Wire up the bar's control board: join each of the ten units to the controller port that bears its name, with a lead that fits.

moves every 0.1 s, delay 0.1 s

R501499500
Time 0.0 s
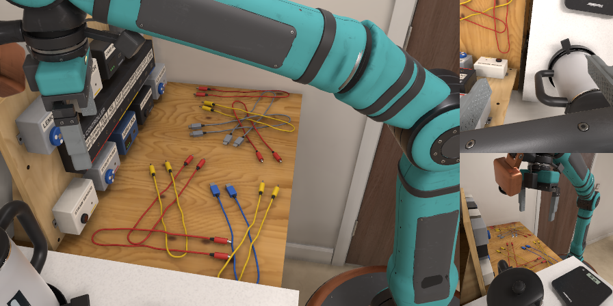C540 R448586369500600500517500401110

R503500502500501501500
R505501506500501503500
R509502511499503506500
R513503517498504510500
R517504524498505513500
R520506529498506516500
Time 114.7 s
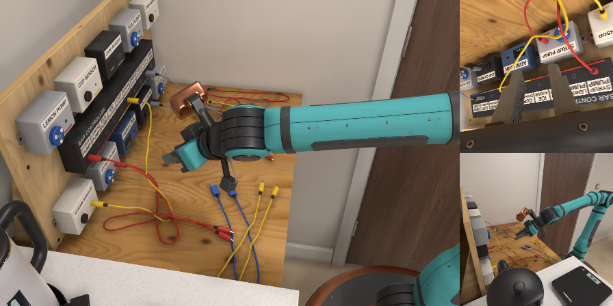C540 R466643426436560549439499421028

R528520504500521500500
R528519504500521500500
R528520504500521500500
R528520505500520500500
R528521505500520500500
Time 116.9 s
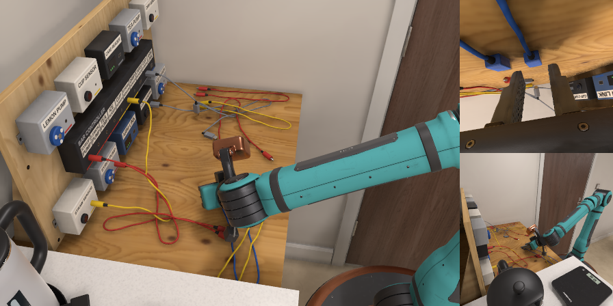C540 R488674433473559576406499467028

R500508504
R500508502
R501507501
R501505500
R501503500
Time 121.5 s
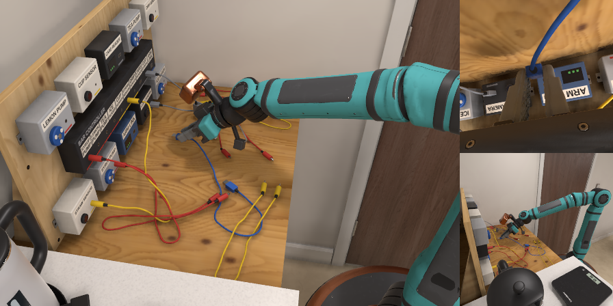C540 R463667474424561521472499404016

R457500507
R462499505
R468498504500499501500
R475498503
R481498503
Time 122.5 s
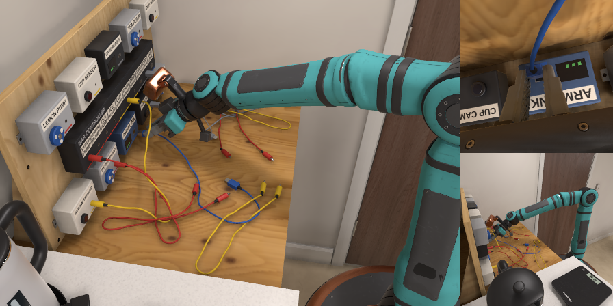C540 R442668479422561515481499402016

hold
hold
hold
hold
hold
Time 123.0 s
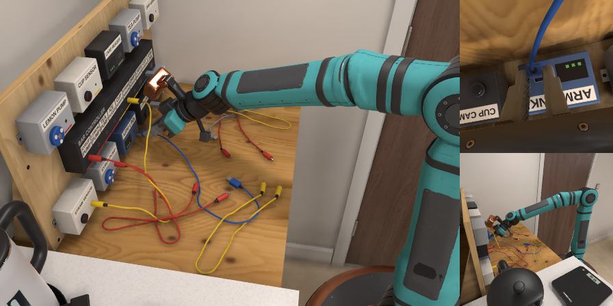C540 R441668479422561515481499402016

hold
hold
hold
hold
R500498500
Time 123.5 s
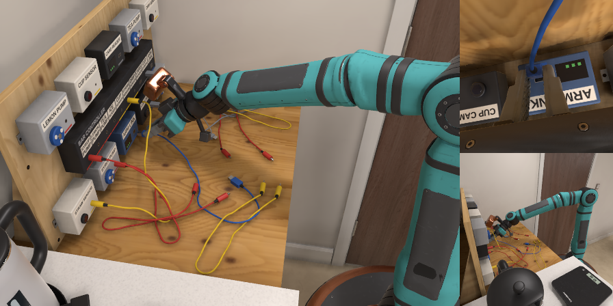C540 R441668479422561515481499402016

hold
R498498501500500501500
R497497501
R496497501
R496497501501500502500
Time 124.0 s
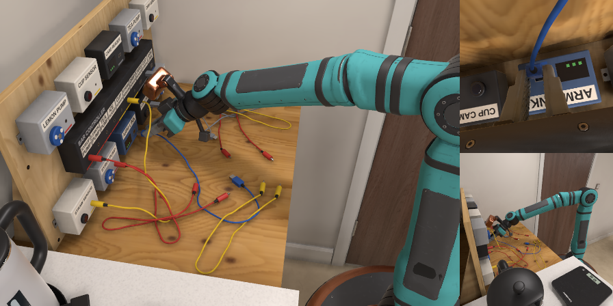C540 R441668479422560515481499402016

R496497500
hold
hold
R500498500
hold
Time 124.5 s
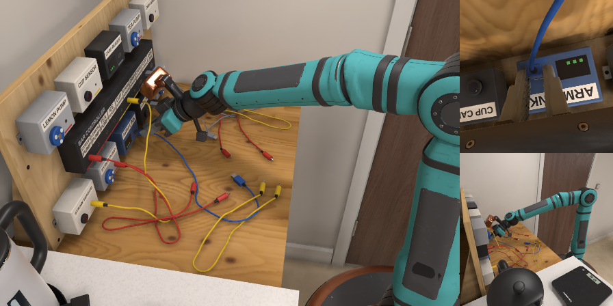C540 R439667479421559515481499402016

hold
hold
hold
hold
hold
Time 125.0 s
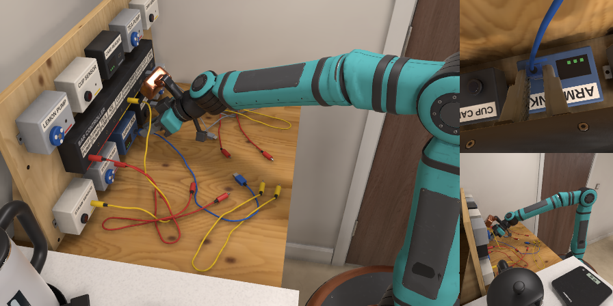C540 R439667479421559515481499402016

hold
hold
hold
R500498499
R499498500
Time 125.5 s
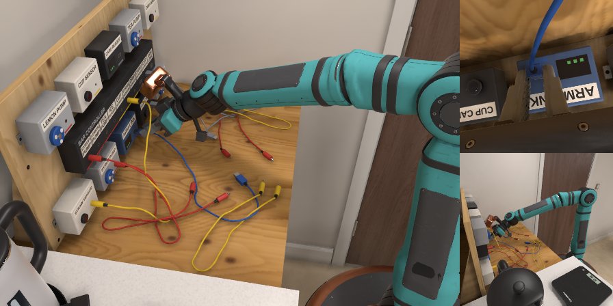C540 R439667479421559515481500402016

R498498500
R497498500
R497499500
R497499500
R497498500
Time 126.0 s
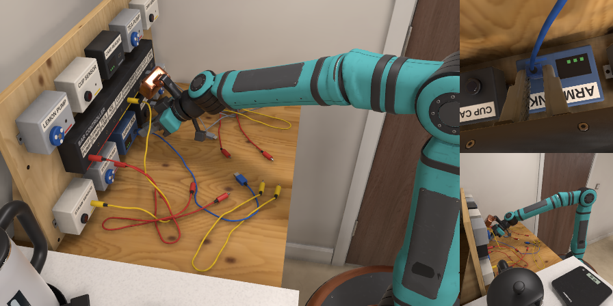C540 R438667480421559515481499402016

hold
R498498500
hold
R499498500
hold
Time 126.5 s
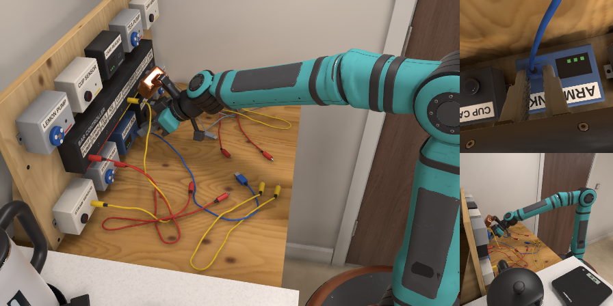C540 R437667480421559515481499402016

hold
hold
hold
hold
hold
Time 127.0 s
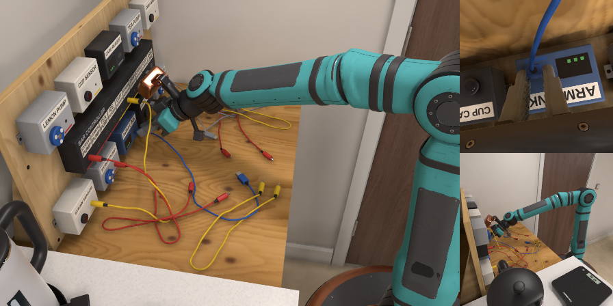C540 R437667480421559515481499402016

hold
hold
R499499500
R498499500
hold
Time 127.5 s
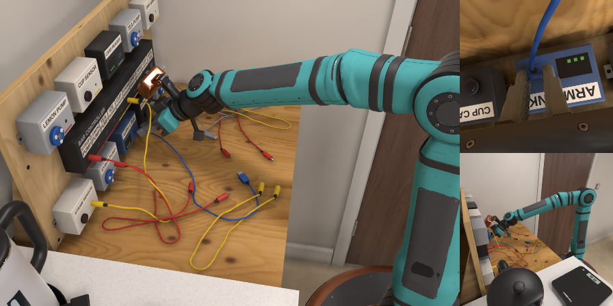C540 R437667480421559515481499402016

R497499500
R495499501
R494499501
R493499501
R493499501
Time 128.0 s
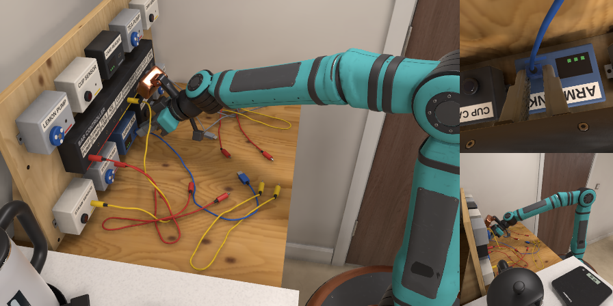C540 R437667480421560515481499402016

R494499501
R495499501
hold
R494499501
hold
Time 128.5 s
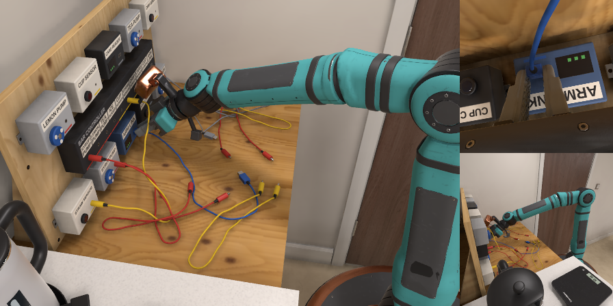C540 R436667480421560515481499402016

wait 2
R495499501
R496499501
R498499501
R499499500
R500499500
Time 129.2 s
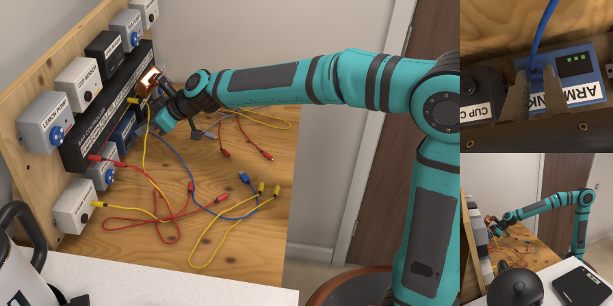C540 R436667480421560515481499402016

R501499500
R502499499
hold
hold
hold
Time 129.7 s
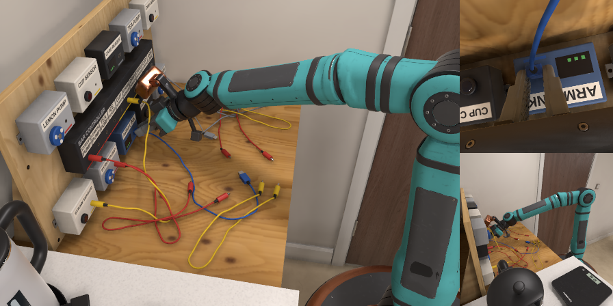C540 R436667480421559515481500402016

R502499499500500500515
R502499499500500500511
hold
R502498500
R503497500
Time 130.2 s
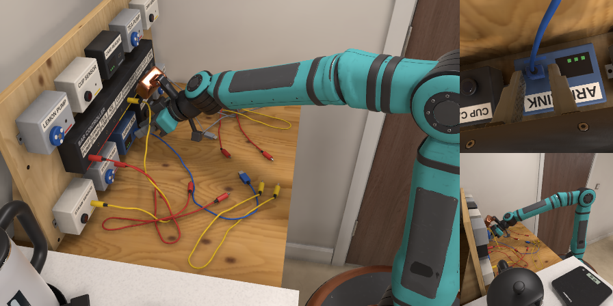C540 R436667480421559515481499402027

R505496499
R508494498
R512492497
R516490496
R519488496
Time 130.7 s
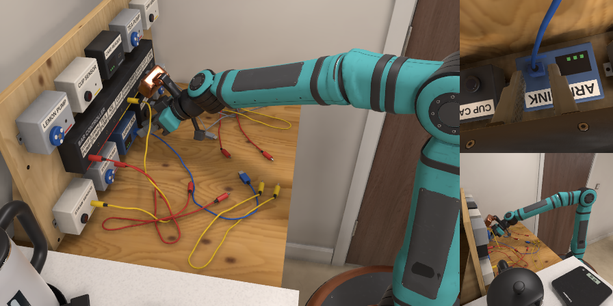C540 R438666480421559515481499402027

R519488496
R517490496
R514492496
R512493497
R509494498
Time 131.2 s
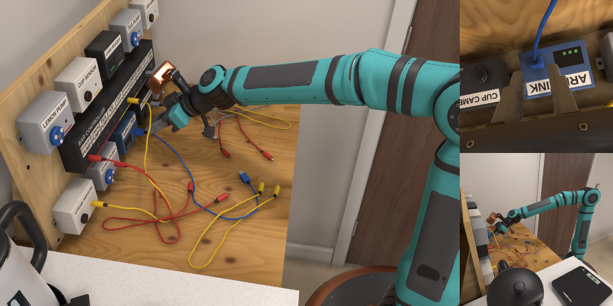C540 R445663478421559515481500402027

hold
hold
hold
hold
R506496498499499499505
R512493498499498497500
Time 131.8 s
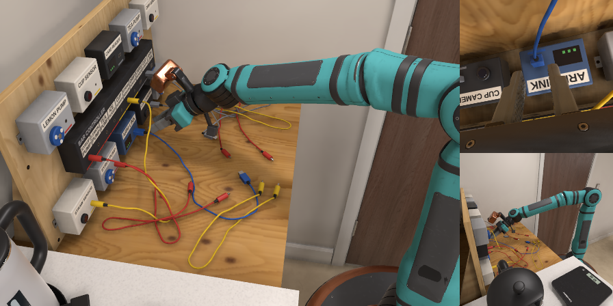C540 R446662478421559515481499402027

R522488496499497495500
R530485495499496493500
R538482494499494490500
R543481494499491487500
R540483496499489484500
